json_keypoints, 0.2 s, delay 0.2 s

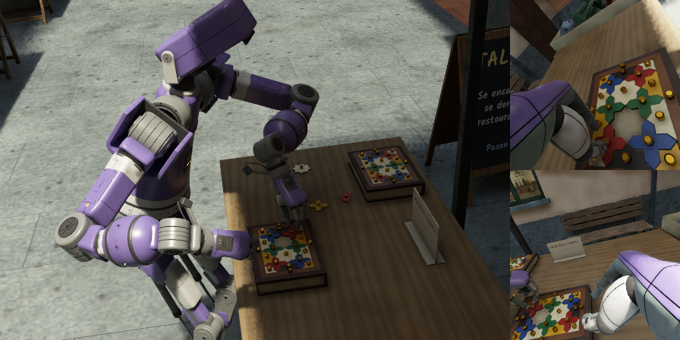R 336 -346 212, -5 71 -70, 100 6 0, 15, tips 15 26 124, 15 68 125, 6 44 74, -10 40 66. L 377 -74 87, 2 2 -100, -78 63 0, 8, tips 15 -30 124, 15 -63 125, 7 -44 74, -10 -40 66. Base. Camera 798 -1457 1135, -30 80 -51, 95 30 -9
{"right": {"points": [341.0, -431.2, 296.7, 318.1, -347.4, 212.1, 352.9, -345.2, 212.1], "thumb": [15.1, 25.9, 124.4], "index": [15.5, 67.7, 125.4], "middle": [6.5, 43.7, 74.1], "ring": [-10.0, 40.2, 65.7]}, "left": {"points": [375.1, -75.9, 206.5, 366.0, -65.2, 86.5, 387.9, -82.7, 86.6], "thumb": [14.9, -30.3, 124.1], "index": [15.2, -63.0, 125.4], "middle": [6.6, -43.6, 73.8], "ring": [-10.1, -40.0, 65.8]}, "base": [0.0, 0.0, 0.000]}

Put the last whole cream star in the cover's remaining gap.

{"right": {"points": [340.8, -431.3, 296.7, 318.1, -347.5, 212.1, 352.4, -345.3, 212.2], "thumb": [14.8, 25.8, 124.4], "index": [15.3, 68.1, 125.3], "middle": [6.4, 43.8, 74.3], "ring": [-9.9, 40.3, 65.4]}, "left": {"points": [374.1, -66.8, 210.1, 363.1, -55.3, 90.2, 386.7, -74.5, 90.0], "thumb": [14.9, -27.3, 124.1], "index": [15.2, -66.0, 125.4], "middle": [6.6, -43.2, 73.5], "ring": [-10.1, -39.8, 65.8]}}
